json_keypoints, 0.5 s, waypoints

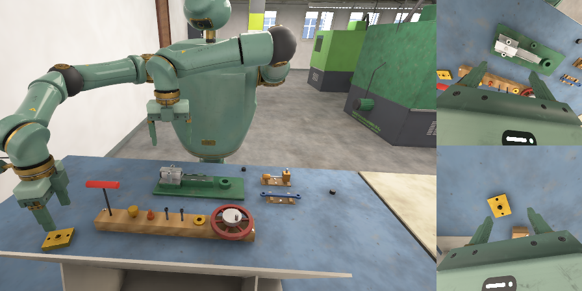R 590 -328 73, -1 1 -100, -96 -26 1, 74. L 387 -85 185, 0 0 -100, -17 99 0, 90. Base. Camera 953 88 473, -88 -5 -46, -7 100 2
{"right": {"points": [591.0, -329.3, 192.5, 634.9, -316.1, 72.0, 544.2, -340.9, 73.0]}, "left": {"points": [387.3, -85.7, 305.2, 378.2, -31.2, 185.4, 396.4, -139.4, 185.0]}, "base": [0.0, 0.0, 0.000]}

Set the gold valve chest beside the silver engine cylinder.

{"right": {"points": [606.9, -329.0, 173.4, 652.3, -311.6, 53.3, 560.3, -345.5, 53.6]}, "left": {"points": [387.0, -85.8, 305.3, 377.9, -31.3, 185.5, 396.1, -139.6, 185.1]}, "base": [0.0, -0.1, 0.000]}
